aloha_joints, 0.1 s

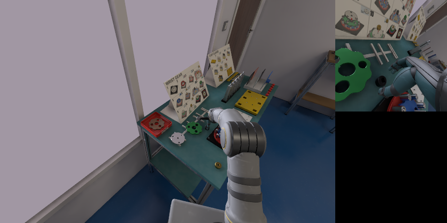R joints -11 41 -8 88 -12 16 26, 625 35 844, 0 0 -100, 99 -15 0, 51, tips 13 7 105, 20 71 106, 5 71 105. Torso joints 503. Base. Camera 21 176 1481, 72 15 -68, 20 -98 0
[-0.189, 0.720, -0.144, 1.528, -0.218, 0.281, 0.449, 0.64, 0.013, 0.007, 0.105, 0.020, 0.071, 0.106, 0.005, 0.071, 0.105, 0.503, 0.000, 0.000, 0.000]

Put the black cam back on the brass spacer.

[-0.177, 0.751, -0.130, 1.524, -0.218, 0.251, 0.436, 0.31, 0.014, 0.033, 0.101, 0.019, 0.058, 0.105, 0.005, 0.060, 0.103, 0.503, 0.000, 0.000, 0.000]
